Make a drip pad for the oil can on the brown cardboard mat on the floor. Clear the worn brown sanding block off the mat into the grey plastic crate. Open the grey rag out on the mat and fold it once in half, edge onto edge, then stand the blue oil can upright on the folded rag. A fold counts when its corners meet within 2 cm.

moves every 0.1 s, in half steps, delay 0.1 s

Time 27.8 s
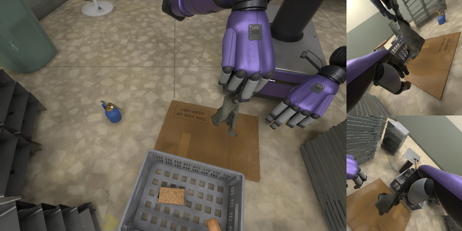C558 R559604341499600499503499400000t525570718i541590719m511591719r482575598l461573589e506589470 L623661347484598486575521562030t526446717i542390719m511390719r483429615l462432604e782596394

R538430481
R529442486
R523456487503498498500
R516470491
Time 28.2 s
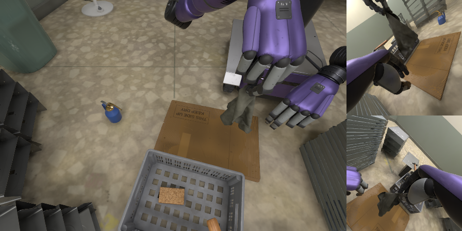C558 R566590337499600500504500400000t526570718i541590719m511591719r482575598l461573589e509589452 L623662347484598486575521562030t526446717i542390719m511390719r483429615l462432604e782596394

R509484495
hold
hold
hold
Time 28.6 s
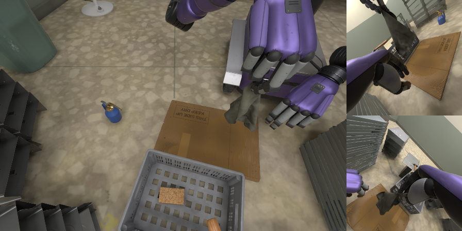C558 R568588336500600501504501400000t526570718i541590719m511591719r482575598l461573589e511588446 L623662347484598487576521562030t526446717i542390719m511390719r483429615l462432604e782596394

hold
hold
hold
hold
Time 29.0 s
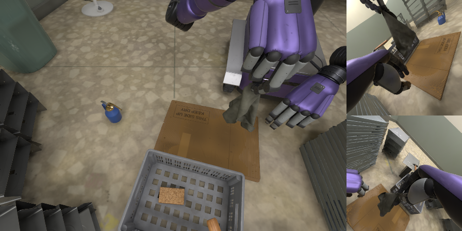C558 R568588336500600501504501400000t526570718i541590719m511591719r482575598l461573589e511588446 L623662347484598487576521562030t526446717i542390719m511390719r483429615l462432604e782596394

hold
hold
hold
hold
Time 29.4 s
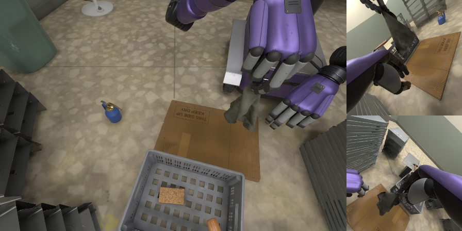C558 R568588336500600501504501400000t526570718i541590719m511591719r482575598l461573589e511588446 L623662347484598487576521562030t526446717i542390719m511390719r483429615l462432604e782596394

hold
hold
hold
hold
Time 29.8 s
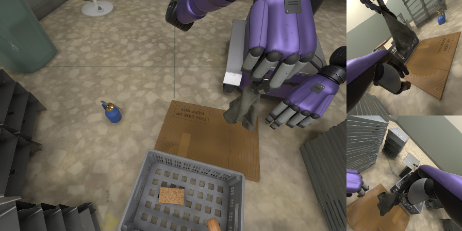C558 R568588336500600501504501400000t526570718i541590719m511591719r482575598l461573589e511588446 L623662347484598487576521562030t526446717i542390719m511390719r483429615l462432604e782596394

hold
hold
hold
hold
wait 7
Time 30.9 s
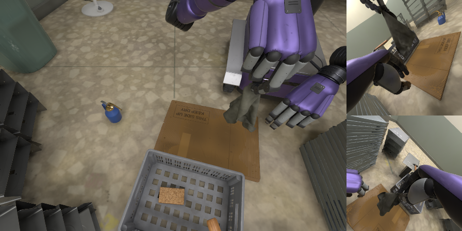C558 R568588336500600501504501400000t526570718i541590719m511591719r482575598l461573589e511588446 L623662347484598487576521562030t526446717i542390719m511390719r483429615l462432604e782596394

hold
hold
hold
hold
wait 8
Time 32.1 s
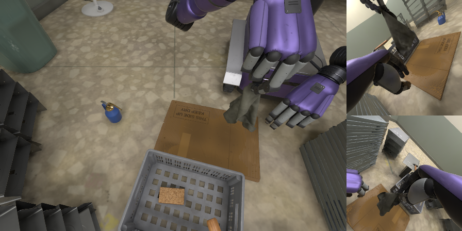C558 R568588336500600501504501400000t526570718i541590719m511591719r482575598l461573589e511588446 L623662347484598487576521562030t526446717i542390719m511390719r483429615l462432604e782596394

hold
hold
hold
hold
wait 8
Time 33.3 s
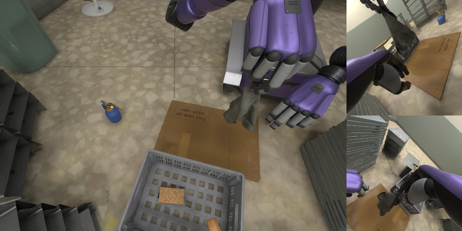C558 R568588336500600501504501400000t526570718i541590719m511591719r482575598l461573589e511588446 L623662347484598487576521562030t526446717i542390719m511390719r483429615l462432604e782596394

hold
hold
hold
hold
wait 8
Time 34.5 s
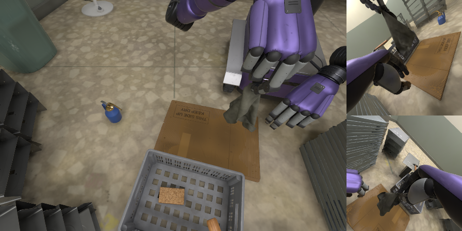C558 R568588336500600501504501400000t526570718i541590719m511591719r482575598l461573589e511588446 L623662347484598487576521562030t526446717i542390719m511390719r483429615l462432604e782596394

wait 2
R503522501
R504550503
R506576503
R506588503
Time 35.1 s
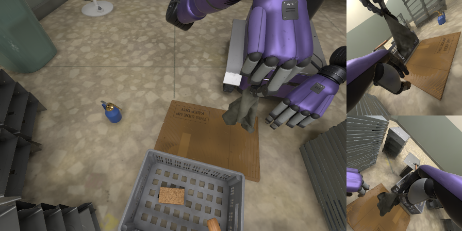C558 R568593336500600501504501400000t526570718i541590719m511591719r482575598l461573589e511589450 L623662347484598487576521562030t526446717i542390719m511390719r483429615l462432604e782596394

R503594505
R495594507
R484590511
R469588515
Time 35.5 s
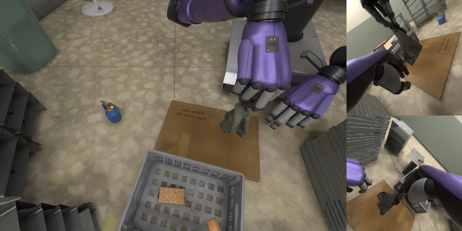C558 R568612337500600502505503400000t526570718i541590719m511591719r482575598l461573589e512592462 L623662347484598487576521562030t526446717i542390719m511390719r483429615l462432604e782596394

R453582519
R442574523
R436568524
R434566525
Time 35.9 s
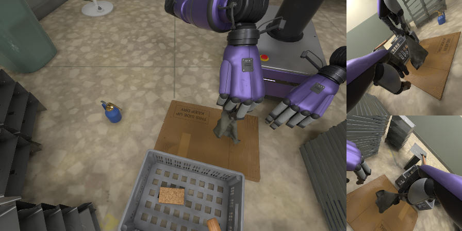C558 R560630340500600502505502400000t526570718i541590719m511591719r482575598l461573589e508590478 L623662347484598487576521562030t526446717i542390719m511390719r483429615l462432604e782596394

R434566525496502500500e470474560
R434566525
R431568525
R431566525
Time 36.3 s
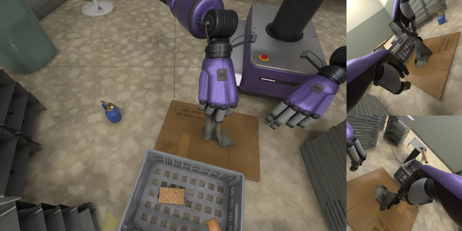C558 R546644345501600501505501400000t526570718i541590719m511591719r482575598l461573589e501584491 L623662347484598487576521562030t526446717i542390719m511390719r483429615l462432604e782596394

R434566525
R431566525
R434566525
R433566524
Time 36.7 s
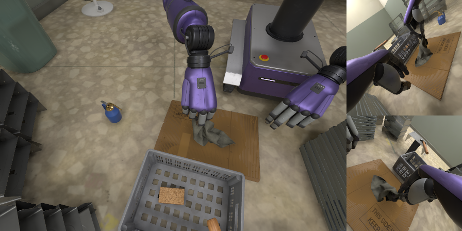C558 R532659350501600501505501400000t526570718i541590719m511591719r482575598l461573589e496579500 L623661347484598487576521562030t526446717i542390719m511390719r483429615l462432604e782596394

R434566525
R430564526
R429558524
R429552524
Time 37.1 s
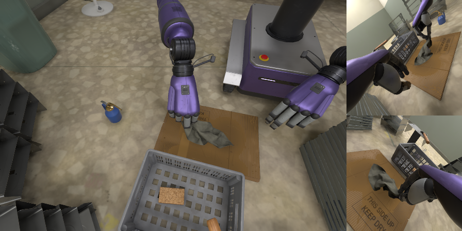C558 R518673354501600501505501400000t526570718i541590719m511591719r482575598l461573589e492574504 L623662347484598487576521562030t526446717i542390719m511390719r483429615l462432604e782596394

R435542523
R440532520
R451520516
R463514512
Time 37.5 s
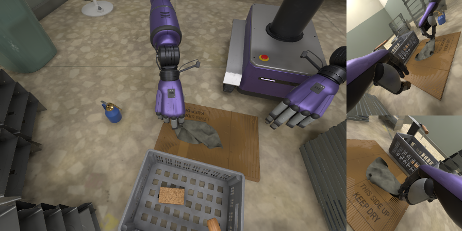C558 R504683359501600500505500400000t526570718i541590719m511591719r482575598l461573589e487569506 L623661347484598487576521562030t526446717i542390719m511390719r483429615l462432604e782596394

R479506507
hold
R501498502499500503500
hold
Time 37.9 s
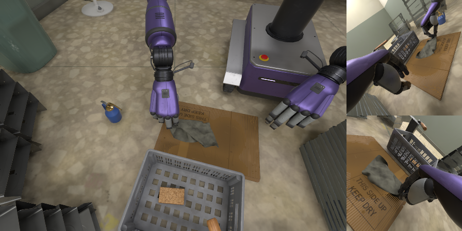C558 R499685360501600500505500400000t526570718i541590719m511591719r482575598l461573589e485567506 L623662347484598487576521562030t526446717i542390719m511390719r483429615l462432604e782596394

hold
hold
hold
hold
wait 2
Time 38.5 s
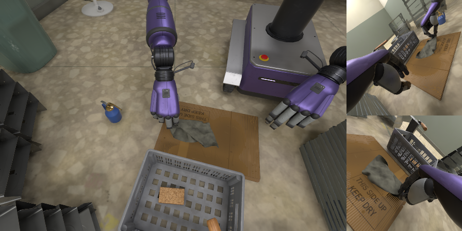C558 R499685360500600500505500400000t526570718i541590719m511591719r482575598l461573589e485567506 L623662347484598487576521562030t526446717i542390719m511390719r483429615l462432604e782596394

R500498500
hold
hold
hold
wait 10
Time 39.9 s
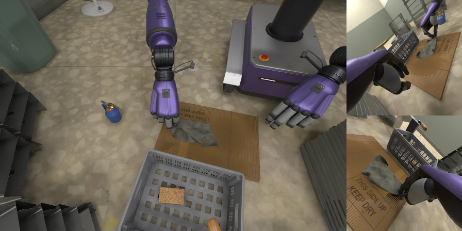C558 R499685360500600500505500400000t526570718i541590719m511591719r482575598l461573589e485567506 L623662347484598487576521562030t526446717i542390719m511390719r483429615l462432604e782596394

hold
hold
hold
hold
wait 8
